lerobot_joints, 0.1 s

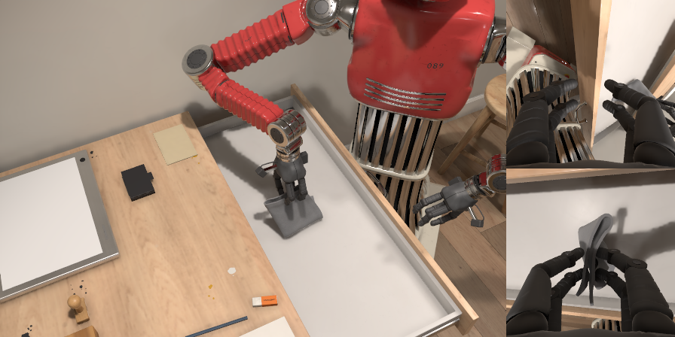R joints 58 59 -66 132 -118 86 22, 400 -224 671, 9 8 -99, -70 -70 -12, 14, tips 19 -16 146, 18 14 146, -18 15 146, -18 -14 146. L joints 91 65 -128 138 39 -30 -138, 327 137 637, 15 -56 -81, 60 -60 53, 39, tips 19 27 146, 18 -27 146, -18 -28 146, -18 28 146. Torso joints 269. Camera 1215 30 1793, -59 -26 -76, -35 93 -4
{"right_j1.pos": 57.7, "right_j2.pos": 59.5, "right_j3.pos": -66.3, "right_j4.pos": 131.8, "right_j5.pos": -118.2, "right_j6.pos": 86.4, "right_j7.pos": 22.3, "right_grip.pos": 11, "right_thumb_x.pos": 18.8, "right_thumb_y.pos": -16.5, "right_thumb_z.pos": 145.8, "right_index_x.pos": 18.4, "right_index_y.pos": 13.9, "right_index_z.pos": 145.9, "right_middle_x.pos": -18.4, "right_middle_y.pos": 14.5, "right_middle_z.pos": 145.8, "right_ring_x.pos": -18.4, "right_ring_y.pos": -14.2, "right_ring_z.pos": 146.0, "left_j1.pos": 91.5, "left_j2.pos": 64.9, "left_j3.pos": -127.5, "left_j4.pos": 138.0, "left_j5.pos": 39.0, "left_j6.pos": -29.6, "left_j7.pos": -138.5, "left_grip.pos": 31, "left_thumb_x.pos": 18.8, "left_thumb_y.pos": 27.5, "left_thumb_z.pos": 145.9, "left_index_x.pos": 18.4, "left_index_y.pos": -27.5, "left_index_z.pos": 146.2, "left_middle_x.pos": -18.4, "left_middle_y.pos": -27.9, "left_middle_z.pos": 146.3, "left_ring_x.pos": -18.4, "left_ring_y.pos": 27.8, "left_ring_z.pos": 146.2, "t1.pos": 269.3}

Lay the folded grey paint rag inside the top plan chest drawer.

{"right_j1.pos": 59.6, "right_j2.pos": 59.7, "right_j3.pos": -66.1, "right_j4.pos": 132.5, "right_j5.pos": -115.8, "right_j6.pos": 87.8, "right_j7.pos": 22.8, "right_grip.pos": 12, "right_thumb_x.pos": 18.8, "right_thumb_y.pos": -16.4, "right_thumb_z.pos": 145.8, "right_index_x.pos": 18.4, "right_index_y.pos": 14.9, "right_index_z.pos": 145.9, "right_middle_x.pos": -18.4, "right_middle_y.pos": 13.6, "right_middle_z.pos": 145.4, "right_ring_x.pos": -18.4, "right_ring_y.pos": -15.3, "right_ring_z.pos": 146.0, "left_j1.pos": 91.6, "left_j2.pos": 65.0, "left_j3.pos": -127.5, "left_j4.pos": 138.1, "left_j5.pos": 39.1, "left_j6.pos": -29.6, "left_j7.pos": -138.5, "left_grip.pos": 31, "left_thumb_x.pos": 18.8, "left_thumb_y.pos": 27.5, "left_thumb_z.pos": 145.9, "left_index_x.pos": 18.4, "left_index_y.pos": -27.5, "left_index_z.pos": 146.2, "left_middle_x.pos": -18.4, "left_middle_y.pos": -28.6, "left_middle_z.pos": 146.4, "left_ring_x.pos": -18.4, "left_ring_y.pos": 28.2, "left_ring_z.pos": 146.3, "t1.pos": 268.9}
